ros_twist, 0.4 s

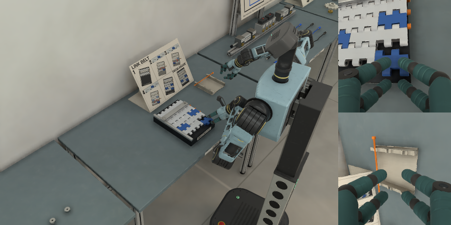R 456 -391 124, 56 -10 -82, -81 15 -57, 20, tips 19 -18 131, 19 17 131, -19 18 131, -19 -18 131. L 354 -34 76, 66 4 -75, -16 -97 -19, 8, tips 19 12 130, 19 -12 130, -19 -12 129, -19 13 129. Base. Camera -188 1208 1327, 41 -62 -67, -83 -55 0

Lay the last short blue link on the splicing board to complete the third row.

right_twist: {linear: {x: 0.000, y: 0.000, z: 0.000}, angular: {x: 0.00, y: 0.00, z: 0.00}}
right_gripper: {position: 0.020}
right_thumb: {thumb_x: 0.000, thumb_y: 0.000, thumb_z: 0.000}
right_index: {index_x: 0.000, index_y: 0.000, index_z: 0.000}
right_middle: {middle_x: 0.000, middle_y: 0.000, middle_z: 0.000}
right_ring: {ring_x: 0.000, ring_y: 0.000, ring_z: 0.000}
left_twist: {linear: {x: 0.003, y: 0.005, z: -0.011}, angular: {x: -0.26, y: 0.06, z: 0.02}}
left_gripper: {position: 0.016}
left_thumb: {thumb_x: 0.000, thumb_y: 0.003, thumb_z: 0.000}
left_index: {index_x: 0.000, index_y: 0.000, index_z: 0.000}
left_middle: {middle_x: 0.000, middle_y: 0.000, middle_z: 0.000}
left_ring: {ring_x: 0.000, ring_y: 0.000, ring_z: 0.000}
cmd_vel: {linear: {x: 0.000, y: 0.000}, angular: {z: 0.000}}
